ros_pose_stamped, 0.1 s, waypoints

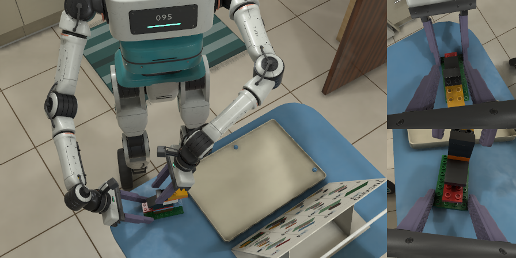R 549 -124 17, -5 73 -68, 100 7 0, 62. L 544 -81 119, 3 -47 -88, -100 -7 0, 45. Base. Camera 1241 -133 1462, -56 12 -82, 18 98 3
right_pose: {position: {x: 0.5486, y: -0.1239, z: 0.0169}, orientation: {x: -0.625, y: -0.670, z: -0.273, w: 0.292}}
right_gripper: {position: 0.0623}
left_pose: {position: {x: 0.5444, y: -0.0814, z: 0.1186}, orientation: {x: 0.710, y: -0.661, z: 0.176, w: 0.165}}
left_gripper: {position: 0.0448}
base: {forward: 0.0000, left: 0.0000, turn_left: 0.000}

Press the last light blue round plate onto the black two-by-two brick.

right_pose: {position: {x: 0.5478, y: -0.1241, z: 0.0140}, orientation: {x: -0.627, y: -0.669, z: -0.273, w: 0.292}}
right_gripper: {position: 0.0525}
left_pose: {position: {x: 0.5448, y: -0.0818, z: 0.1191}, orientation: {x: 0.712, y: -0.662, z: 0.170, w: 0.163}}
base: {forward: 0.0005, left: -0.0001, turn_left: 0.000}
